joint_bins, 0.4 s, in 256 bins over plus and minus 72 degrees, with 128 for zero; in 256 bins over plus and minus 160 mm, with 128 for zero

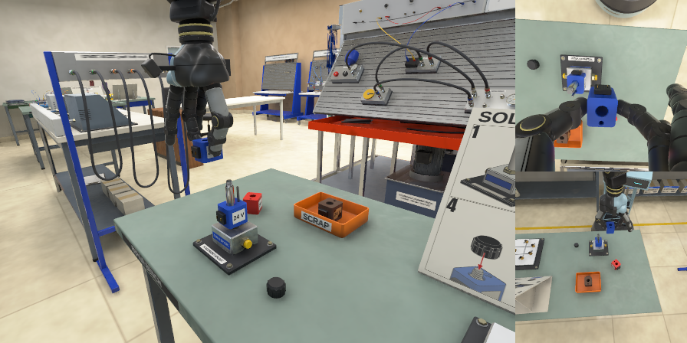R joints 46 49 76 107 -51 69 -62, 674 57 1014, 0 0 -100, -34 94 1, 33, tips 0 -28 175, 30 100 175, 0 28 178, -30 99 175. Torso joints 470. Camera 574 -483 1135, 34 88 -33, 93 -37 -4

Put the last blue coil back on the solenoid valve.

133 131 127 124 126 129 120 30 128 128 128 128 128 128 128 128 128 128 128 128 129
